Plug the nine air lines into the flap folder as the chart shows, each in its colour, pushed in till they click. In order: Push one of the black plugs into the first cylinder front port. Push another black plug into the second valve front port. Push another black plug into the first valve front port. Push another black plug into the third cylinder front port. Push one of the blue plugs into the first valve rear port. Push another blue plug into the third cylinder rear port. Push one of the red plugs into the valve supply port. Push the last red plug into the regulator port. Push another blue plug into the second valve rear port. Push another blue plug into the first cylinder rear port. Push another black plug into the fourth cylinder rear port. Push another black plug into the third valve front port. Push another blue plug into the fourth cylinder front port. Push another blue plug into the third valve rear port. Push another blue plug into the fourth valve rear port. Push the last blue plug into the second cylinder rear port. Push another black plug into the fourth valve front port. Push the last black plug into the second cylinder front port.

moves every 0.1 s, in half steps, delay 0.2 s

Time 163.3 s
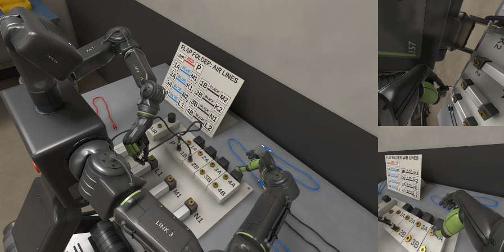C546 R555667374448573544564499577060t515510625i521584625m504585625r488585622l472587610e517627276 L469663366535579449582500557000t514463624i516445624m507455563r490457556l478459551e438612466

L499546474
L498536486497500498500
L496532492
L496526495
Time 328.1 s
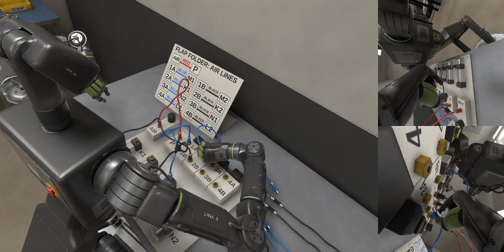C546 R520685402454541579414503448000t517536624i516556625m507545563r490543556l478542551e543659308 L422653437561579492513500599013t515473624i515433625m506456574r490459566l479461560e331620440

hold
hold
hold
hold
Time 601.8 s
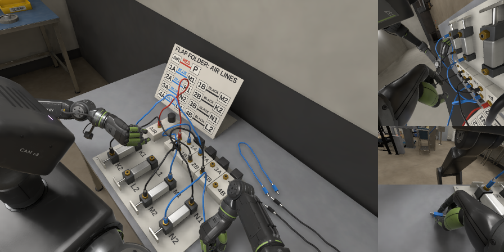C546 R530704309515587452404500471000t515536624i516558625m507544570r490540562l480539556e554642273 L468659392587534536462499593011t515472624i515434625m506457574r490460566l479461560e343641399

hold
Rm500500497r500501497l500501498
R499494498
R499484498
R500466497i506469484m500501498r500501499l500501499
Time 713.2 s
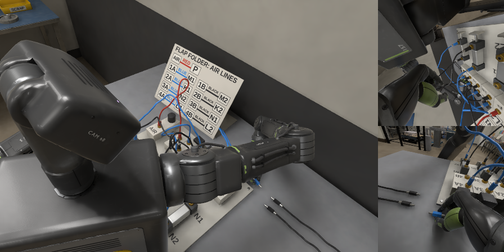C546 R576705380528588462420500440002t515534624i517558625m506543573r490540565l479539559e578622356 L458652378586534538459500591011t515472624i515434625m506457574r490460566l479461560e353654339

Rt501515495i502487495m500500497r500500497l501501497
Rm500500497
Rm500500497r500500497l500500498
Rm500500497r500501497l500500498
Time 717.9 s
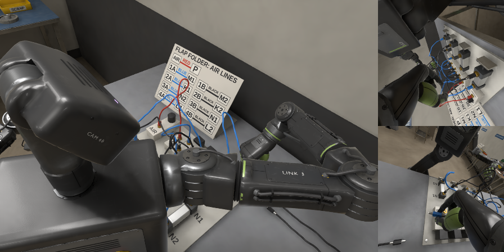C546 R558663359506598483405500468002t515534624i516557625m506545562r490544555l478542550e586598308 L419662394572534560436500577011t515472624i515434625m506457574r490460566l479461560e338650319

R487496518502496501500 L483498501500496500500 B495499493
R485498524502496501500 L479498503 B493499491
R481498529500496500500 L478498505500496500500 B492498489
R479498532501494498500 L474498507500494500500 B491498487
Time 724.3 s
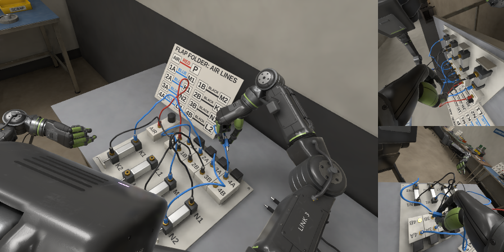C546 R534643378501598479400501497002t514534624i516557625m506545562r490543556l478542551e573609321 L419662394572534560436500577011t515472624i515434625m506457574r490460566l479461560e351641313

R441474547508524499500t503520493i503482493
R437478542513524499500t504523491i504479491e472482517
R434482534514524497500t503526489i504476489
R433488526514524497500t504529487i506473487
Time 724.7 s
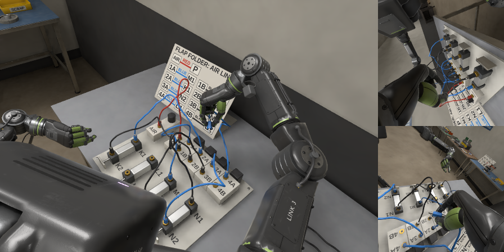C546 R520636390498599483401500515002t515534624i516557625m506545562r490543556l478542551e564606327 L418662394572534560436500577011t515472624i515434625m506457574r490460566l479461560e351640313

R432498518516524496500t504532485i506471484
R431502510518524495500
R431508503518524495500t504531486e496492501
R433514498519524493500i506471485
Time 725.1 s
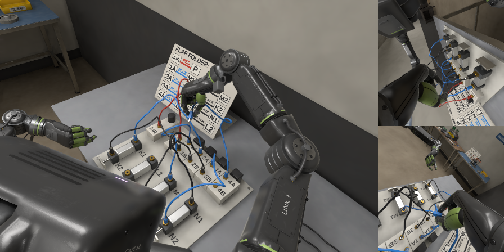C546 R505633397499600494406501533001t515535624i516557625m506545562r490543556l478542551e560603329 L418662394572534560436500577011t515472624i515434625m506457574r490460566l479461560e351639313

R438520494520524490500
R441526491520522490500
R442530488520522490500
R447536486521520488500t503529487i505474487
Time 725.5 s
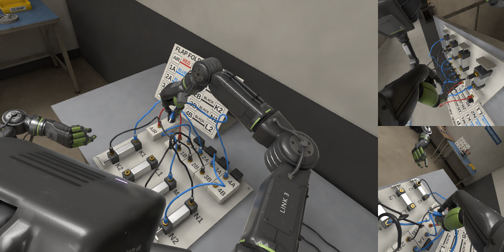C546 R490637398505600507413501550001t515535624i516557625m506545562r490543556l478542551e559601329 L418662394572534560436500577011t515472624i515434625m506457574r490460566l479461560e351640313

R454540486520518486500t504532485i506471485
R459542484520516486500e465490514
R466546483521516483500
R472548483521514481500
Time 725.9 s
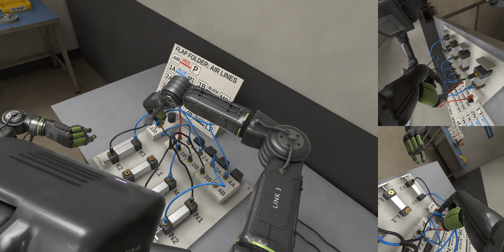C546 R479645396516597520422501562001t515535624i516557625m506545562r490543556l478542551e554599331 L418662394572534560436500577011t515472624i515434625m506457574r490460566l479461560e351640313

R475550484521512481500
R480550486522510479500
R484550487522508479500
R487546490522504479500
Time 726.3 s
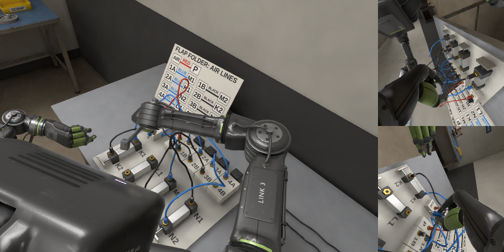C546 R472656394532589532429500570001t515535624i516557625m506545562r490543556l478542551e546600335 L418662394572534560436500577011t515472624i515434625m506457574r490460566l479461560e351640313

R493544492521504477500e452518510
R496542495521504477500
R499542496519502478500
R499542498519500478500t503529487i505474487e459538505 Le501502504
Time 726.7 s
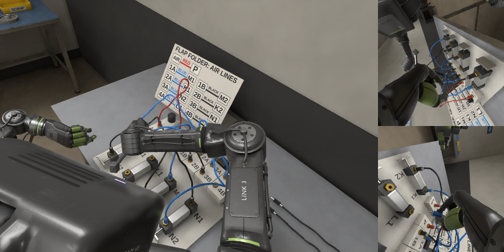C546 R470666392547577543432500574001t515535624i516557625m506545562r490543556l478542551e535604337 L418662394572534560436500577011t515472624i515434625m506457574r490460566l479461560e351640313

R502538499520502479500t502524490i504478490e466552500
R504534500513502489500t502523491i504480491e484556498 Le503504501
R507528502505500496500t501515495i502487495r500501500e500550496
R509526501
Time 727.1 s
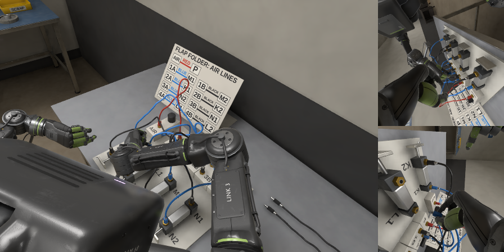C546 R470675393559561553433500575001t515535624i517557625m506545562r490543556l478542551e527613338 L418662394572534560436500577011t515472624i515434625m506457574r490460566l479461560e351639313

R507516502e505528496
R506510498
hold
Rt501517494i502485494
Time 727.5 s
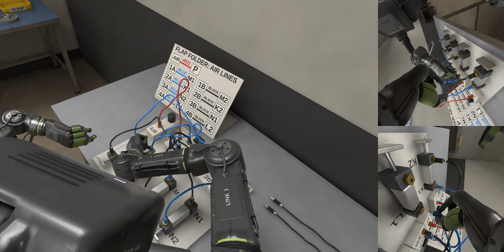C546 R471681394560559554434500575002t515534624i517557625m506545562r490544556l478542551e528621337 L418662394572534560436500577011t515472624i515434625m506457574r490460566l479461560e351640313

Rt501516495i502487495
hold
hold
hold
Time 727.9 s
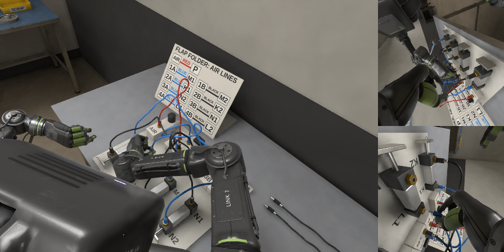C546 R471681394560559554433500575002t515534624i516557625m506545562r490544556l478542551e528622337 L418662394572534560436500577011t515472624i515434625m506457574r490460566l479461560e351640313

hold
R504498499
hold
R503498497
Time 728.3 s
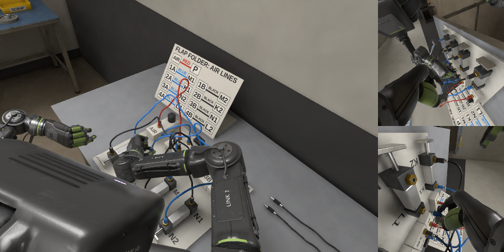C546 R471681394560559554433500575002t515535624i517558625m506545562r490544556l478542551e528622337 L418662394572534560436500577011t515472624i515434625m506457574r490460566l479461560e351640313

hold
hold
hold
hold
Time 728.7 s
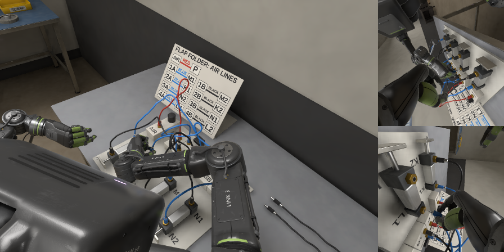C546 R471681394560559554433500575002t515535624i517558625m506545562r490544556l478542551e528622337 L418662394572534560436500577011t515472624i515434625m506457574r490460566l479461560e351640313

hold
hold
hold
hold
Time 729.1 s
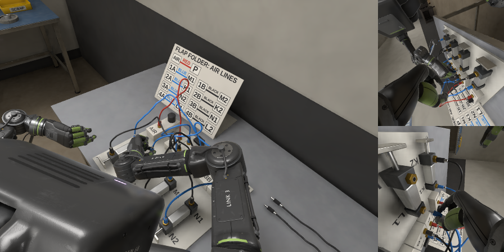C546 R471681394560559554433500575002t515535624i517558625m506545562r490544556l478542551e528622337 L418662394572534560436500577011t515472624i515434625m506457574r490460566l479461560e351640313

hold
hold
hold
hold
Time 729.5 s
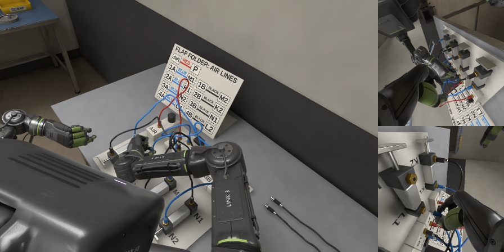C546 R471681394560559554433500575002t515535624i517558625m506545562r490544556l478542551e528622337 L418662394572534560436500577011t515472624i515434625m506457574r490460566l479461560e351640313

hold
hold
hold
hold
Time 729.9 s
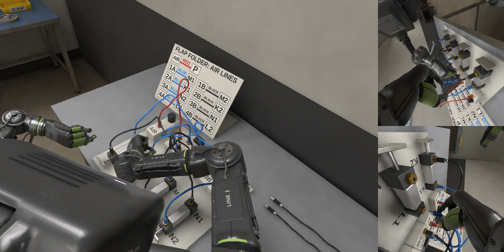C546 R471681394560559554433500575002t515535624i517558625m506545562r490544556l478542551e528622337 L418662394572534560436500577011t515472624i515434625m506457574r490460566l479461560e351640313

hold
hold
hold
hold
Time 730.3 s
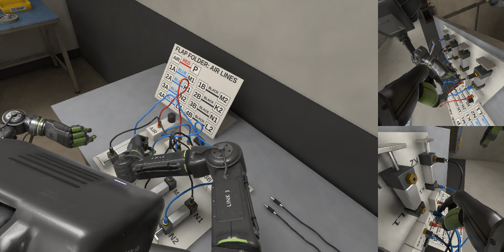C546 R471681394560559554433500575002t515535624i517558625m506545562r490544556l478542551e528622337 L418662394572534560436500577011t515472624i515434625m506457574r490460566l479461560e351640313

hold
hold
hold
hold
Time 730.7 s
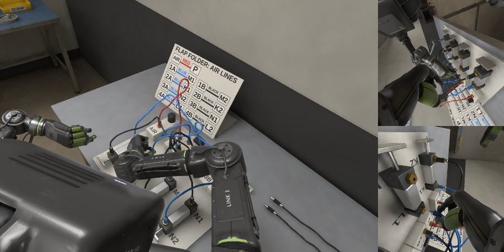C546 R471681394560559554433500575002t515535624i517558625m506545562r490544556l478542551e528622337 L418662394572534560436500577011t515472624i515434625m506457574r490460566l479461560e351640313

hold
hold
hold
hold
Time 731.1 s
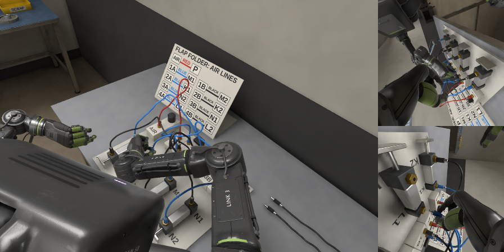C546 R471681394560559554433500575002t515535624i517558625m506545562r490544556l478542551e528622337 L418662394572534560436500577011t515472624i515434625m506457574r490460566l479461560e351640313

hold
hold
hold
hold
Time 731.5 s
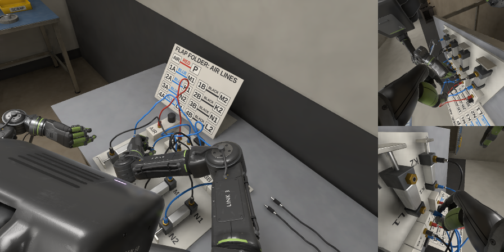C546 R471681394560559554433500575002t515535624i517558625m506545562r490544556l478542551e528622337 L418662394572534560436500577011t515472624i515434625m506457574r490460566l479461560e351640313

hold
hold
hold
Rt502515495
